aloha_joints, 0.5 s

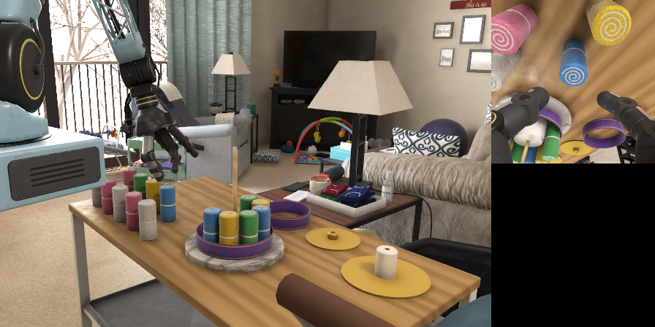R joints -43 38 -17 119 -13 28 22, 574 204 151, 9 -26 -96, 95 32 1, 57, tips 0 -41 176, 30 125 157, 0 40 178, -30 124 157. Torso joints 553. Camera -226 -736 473, 75 61 -24, 64 -77 1
[-0.756, 0.656, -0.291, 2.082, -0.219, 0.483, 0.387, 0.38, 0.000, -0.041, 0.176, 0.030, 0.125, 0.157, 0.000, 0.040, 0.178, -0.030, 0.124, 0.157, 0.553]

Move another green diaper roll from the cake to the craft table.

[-0.698, 0.639, -0.343, 2.029, -0.125, 0.617, 0.484, 0.38, 0.000, -0.042, 0.176, 0.030, 0.125, 0.157, 0.000, 0.040, 0.178, -0.030, 0.125, 0.157, 0.553]
